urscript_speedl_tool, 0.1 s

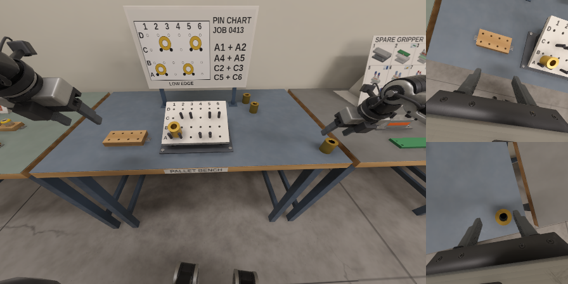R 451 337 400, 1 92 38, 100 0 -2, 68. L -342 215 304, -4 90 44, 100 0 7, 68. Base. Head 6 44. Camera 434, 0 70 72, 100 0 0

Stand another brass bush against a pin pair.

speedl(in_tool([-0.017, 0.022, 0.037, 0.03, 0.00, 0.07]), a=5) # right
rq_move(96) # right
speedl(in_tool([0.000, 0.000, 0.000, 0.00, 0.00, 0.00]), a=5) # left
rq_move(98) # left
set_base([0.000, 0.000, 0.00])
set_head([0.00, 0.00])
